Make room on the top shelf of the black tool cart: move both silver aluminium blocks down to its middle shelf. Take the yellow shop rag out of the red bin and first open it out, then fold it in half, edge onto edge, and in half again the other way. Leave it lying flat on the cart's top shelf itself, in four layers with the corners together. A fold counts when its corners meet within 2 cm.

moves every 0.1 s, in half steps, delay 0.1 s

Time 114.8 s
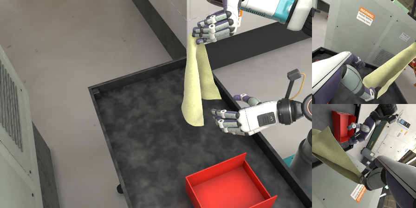C548 R516614409407530478530524408000t517548620i521562622m504549624r487550620l472552607e548638506 L535656386445546570578498563064t515492622i521412623m504414623r487413620l472410604e623663304

L508502533486482487500t500494500i500510500m500511500r500511500
L507502532486482487500t500495500i500511500m500510500r500511500l500506502
L507504532486484487500t500495500i500509500m500505500r500505500l500507502
L507504530486484489500t500494500i500504500m500503500r500504500l500505501
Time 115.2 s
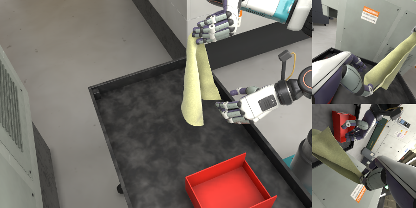C548 R516614409407530478530524408000t517548620i521562622m504549624r487550620l472552607e548638506 L536657392442558557568497573043t515484622i521425623m504426623r487425620l472419607e609657312

L508502529486484489500t500493500i500503500l500505501
L507502528487486489500t500500499i500504500m500503500l500505501
L505502522489488490500t500503500i500501500m500501500l500501500
L505502518493490492500t500501500l501502500
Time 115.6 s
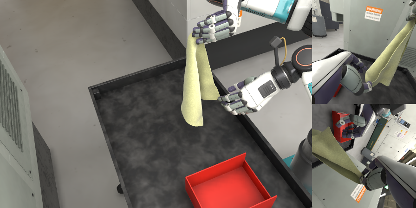C548 R516614409407530478530524408000t517548620i521562622m504549624r487550620l472552607e548638506 L537658398441567544560500580037t515481622i521429623m504429623r487427620l472425608e598652321

L503500512494492495500t500499500i500499500
L502500510495494496500t500492499i500503500m500501500e485482517
L502500505t500498500i499500500m500499500
Lt500498500i500499500
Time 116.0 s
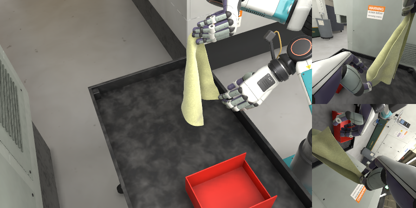C548 R516614409407530478530524408000t517548620i521562622m504549624r487550620l472552607e548638506 L538659400441571539556500583033t515477622i521430623m504429623r487427620l473426607e595649325

Lm500499500
hold
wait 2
L499502502503500504500
L499504502505500509500
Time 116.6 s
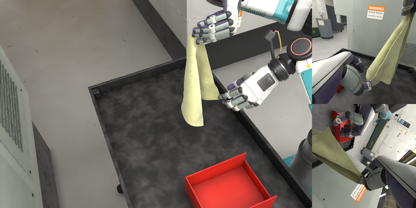C548 R516614409407530477530524408000t517548620i521562622m504549624r487550620l472552607e548638506 L537659400441570540556500583035t515477622i521428623m504428623r487427620l473426607e595649325

L499508502507500512500
L498510504509500513500
L497514505512500517500
L496514505514500518500
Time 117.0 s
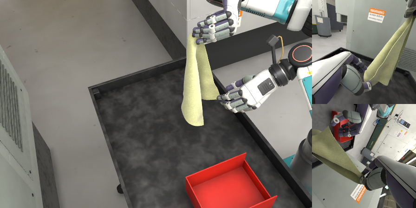C548 R516614409407530477530524408000t517548620i521562622m504549624r487550620l472552607e548638506 L536661401434560544556500583035t515477622i521428623m504428623r487427620l473426607e597654323

L493516505514500518500
L492516507512500517500
L488516510509500513500
L486516511506500510500
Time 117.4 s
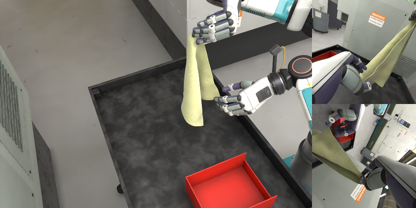C548 R516614409407530477530524408000t517548620i521562622m504549624r487550620l472552607e548638506 L534664402427548549556500583035t515477622i521428623m504428623r487427620l473426607e598662323

L485516513505500507500
L488512512502500505500e495506506
L492506507
hold
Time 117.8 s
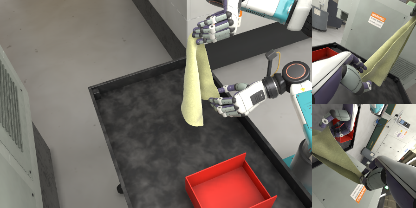C548 R517614408407530477530524408000t517548620i521562622m504549624r487550620l472552607e548638506 L531667404425544550556500583035t515477622i521428623m504428623r487427620l473426607e597664324

L500500500
L502500501t500498500i500503500m500502500r500502500l500504500
Lt500495500i500506500m500505500r500506500l500508500
Li500506500
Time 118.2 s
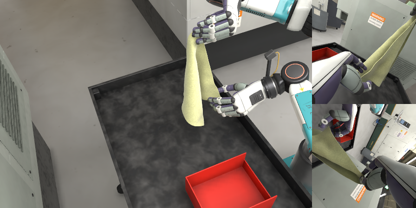C548 R516614409407530478530524408000t517548620i521562622m504549624r487550620l472552607e548638506 L531667405425544550556500583031t515476622i521431623m504430623r487430620l473430608e597664324

Lt500495500i500507500m500505500r500506500l500506500
Lt500496500i500507499m500505500r500506500l500505500
Lt500496500i500506499m500505500r500506500
Lt500496500i500504499m500505500r500506500l500504500
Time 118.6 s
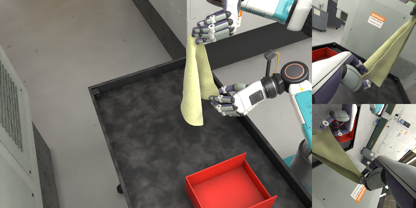C548 R516614409407530478530524408000t517548620i521562622m504549624r487550620l472552607e548638506 L531667405425544550556500583018t515470622i521439622m504436623r487437620l473437608e597664324

Lt500496500m500505500r500506500
Lt500495500m500505500r500506500l500503500
Lt500495500i500499500m500505500r500506500l500503500
Lt500495500m500505500r500505500l500503500
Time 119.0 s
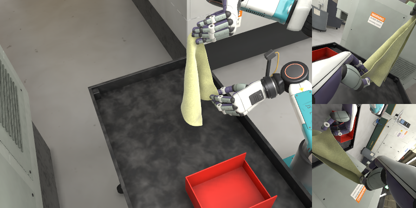C548 R516614409407530478530524408000t517548620i521562622m504549624r487550620l472552607e548638506 L531667405425544550556500583008t515465622i521441622m504442623r487445620l472440608e597664324

Lt500495500m500505500r500505500l500503500
Lt500495500i500495501m500505500r500506500l500504500
Lt499495500i500495501m500505500l500504499
Lt499495500m500505500l500505499
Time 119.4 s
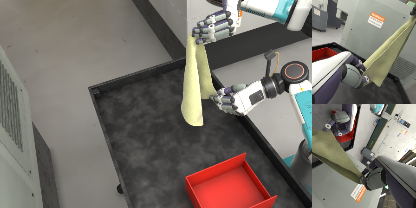C548 R516614409407530478530524408000t517548620i521562622m504549624r487550620l472552607e548638506 L531667405425544550556500583002t515459622i521436623m504448623r487451620l472445607e597664324

Lt500495500m500505500l500504499
Lt500493499l500499500
Lt500496498m500503498r500496500l500499500
Lt501488495i500505499m501506497r500497500
